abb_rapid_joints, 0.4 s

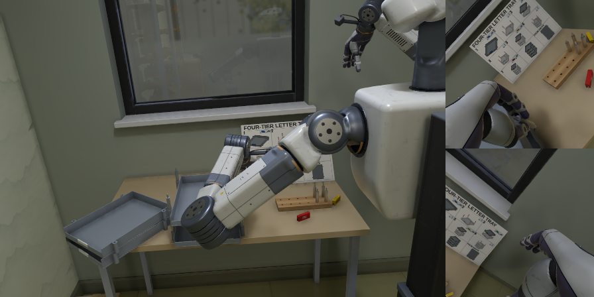R joints 95 12 -50 81 51 -112 50, 608 -47 553, 0 0 -100, 100 0 0, 96, tips 15 -12 123, 21 106 124, 4 106 125, -13 107 122, -28 104 102. L joints -23 55 21 128 57 -64 4, 421 368 199, 7 0 -100, -95 29 -7, 4, tips 15 -37 124, 23 -55 125, 6 -57 125, -10 -43 56, -22 -41 51. Torso joints 754. Base. Camera -668 455 761, 93 0 -36, -3 -100 -8
T_ROB_R: MoveAbsJ [95.2,12.3,-50.2,80.9,51.4,-111.7,49.8], vmax, fine, tool0;
T_ROB_R: g_MoveTo 96.0;
T_ROB_R: Set_thumb [15.0,-12.0,123.1];
T_ROB_R: Set_index [21.1,105.6,124.2];
T_ROB_R: Set_middle [4.0,106.2,125.3];
T_ROB_R: Set_ring [-12.5,106.7,121.6];
T_ROB_R: Set_little [-28.1,104.4,102.2];
T_ROB_L: MoveAbsJ [-22.6,55.4,20.9,128.1,57.3,-64.2,4.4], vmax, fine, tool0;
T_ROB_L: g_MoveTo 4.1;
T_ROB_L: Set_thumb [14.5,-36.5,124.0];
T_ROB_L: Set_index [23.5,-54.5,124.7];
T_ROB_L: Set_middle [5.5,-56.6,124.9];
T_ROB_L: Set_ring [-10.2,-43.1,56.1];
T_ROB_L: Set_little [-22.0,-41.5,51.0];
Set_torso [754.3];
Set_base [0.0,0.0,0.0];

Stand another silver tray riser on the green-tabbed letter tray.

T_ROB_R: MoveAbsJ [95.2,12.3,-50.3,80.8,51.4,-111.7,49.7], vmax, fine, tool0;
T_ROB_L: MoveAbsJ [-32.8,52.1,34.1,124.4,68.8,-63.2,-13.1], vmax, fine, tool0;
T_ROB_L: g_MoveTo 0.0;
T_ROB_L: Set_thumb [13.8,-46.9,120.4];
T_ROB_L: Set_index [22.5,-52.0,123.8];
T_ROB_L: Set_middle [5.6,-49.6,122.1];
T_ROB_L: Set_ring [-10.3,-43.4,56.0];
T_ROB_L: Set_little [-21.3,-40.6,51.7];
